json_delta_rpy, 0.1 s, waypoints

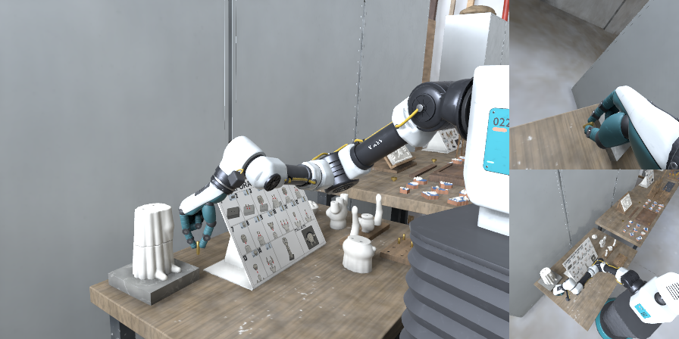R 443 -458 214, 0 0 -100, 89 -46 0, 0, tips 16 36 124, 17 54 125, 6 45 63, -10 43 56, -22 42 51. Base. Camera 784 350 585, -50 -83 -22, -86 52 1

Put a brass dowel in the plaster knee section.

{"arm": {"position": {"x": 4.8, "y": -18.2, "z": 5.2}, "rotation": {"roll": 0.1, "pitch": 0.1, "yaw": 0.2}, "thumb": {"thumb_x": 1.2, "thumb_y": 8.5, "thumb_z": -2.4}, "index": {"index_x": 1.5, "index_y": -9.7, "index_z": -3.7}, "middle": {"middle_x": 0.0, "middle_y": -0.6, "middle_z": 0.5}, "ring": {"ring_x": -0.4, "ring_y": -0.5, "ring_z": -0.2}, "little": {"little_x": 0.7, "little_y": -0.8, "little_z": 0.7}}, "base": {"forward": 0.3, "left": -0.2, "turn_left": 0.0}}
